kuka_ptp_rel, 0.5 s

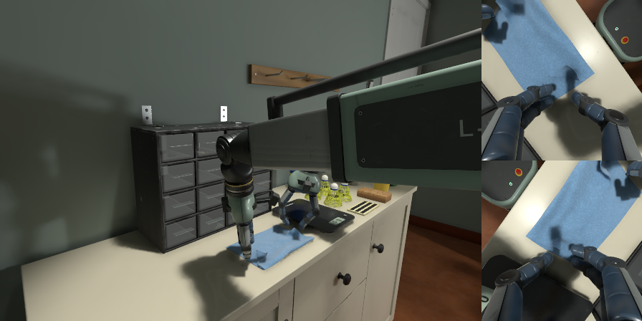R joints 5 80 138 13 -77 -49, 614 -169 837, 7 22 -97, 75 63 20, 27, tips 0 -22 146, 12 22 147, -12 22 147. L joints -10 80 140 12 -73 -34, 611 22 837, 8 -22 -97, -75 63 -20, 27, tips 0 23 145, 12 -22 146, -12 -21 146. Torso joints 666. Camera 216 402 1153, 72 -66 -20, -67 -74 1

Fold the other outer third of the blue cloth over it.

R: PTP_REL {A1 -2.75, A2 1.86, A3 33.0, A4 -4.44, A5 -5.25, A6 -37.55}
R: GRIP(27.1)
L: PTP_REL {A1 -1.90, A2 1.99, A3 39.6, A4 -4.02, A5 -6.62, A6 -37.40}
L: GRIP(27.4)
